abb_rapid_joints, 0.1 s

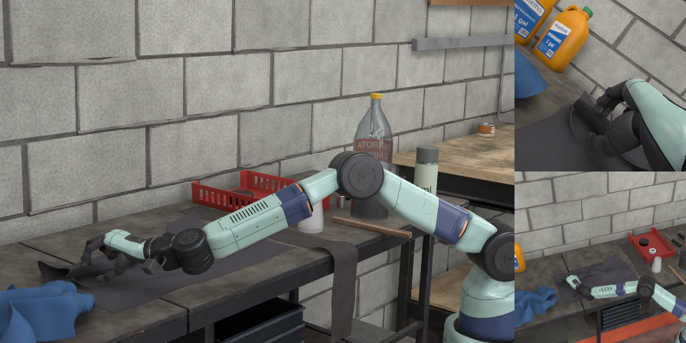R joints -4 63 10 51 63 -37 -63, 913 15 938, 64 -29 -71, 65 -29 70, 30, tips 15 24 124, 23 69 126, 6 70 125, -9 40 66, -21 39 60. Camera 687 1647 1524, -7 -97 -22, -100 7 2
MoveAbsJ [-3.6,62.9,9.9,50.6,63.2,-37.3,-62.9], vmax, fine, tool0;
g_MoveTo 30.4;
Set_thumb [15.1,24.0,124.1];
Set_index [23.5,69.3,125.5];
Set_middle [6.2,69.5,125.2];
Set_ring [-9.5,40.3,66.2];
Set_little [-21.4,39.2,59.9];

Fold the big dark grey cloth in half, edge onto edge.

MoveAbsJ [-6.4,63.9,9.9,49.6,64.9,-42.5,-63.8], vmax, fine, tool0;
g_MoveTo 30.6;
Set_thumb [15.0,23.9,123.8];
Set_index [23.6,69.8,124.6];
Set_middle [6.0,69.6,125.0];
Set_ring [-9.5,40.3,65.5];
Set_little [-21.3,39.2,60.0];
